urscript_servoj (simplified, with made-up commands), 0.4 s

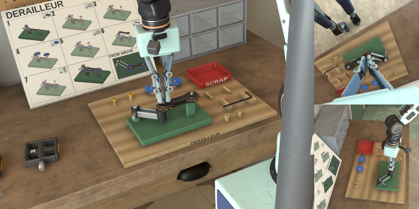R joints 9 20 30 114 -12 50 -140, 439 117 998, 0 0 -100, 23 97 0, 6. Torso joints 375. Base. Camera -425 452 1555, 79 -29 -53, -40 -91 -9
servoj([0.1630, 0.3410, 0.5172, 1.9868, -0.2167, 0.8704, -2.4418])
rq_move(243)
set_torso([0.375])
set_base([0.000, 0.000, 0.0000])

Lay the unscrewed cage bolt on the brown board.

servoj([0.1690, 0.3097, 0.5092, 1.9810, -0.1890, 0.8998, -2.3950])
rq_move(255)
set_base([0.000, 0.000, -0.0003])
